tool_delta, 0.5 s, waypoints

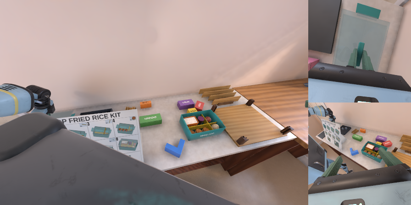R 410 200 160, -70 50 51, 59 -1 81, 110. L -666 515 397, -37 93 -8, -21 0 98, 15. Base. Camera 1445, 0 68 73, 100 0 0

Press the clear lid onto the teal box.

R500500500 L481491406493499517485 B500500500
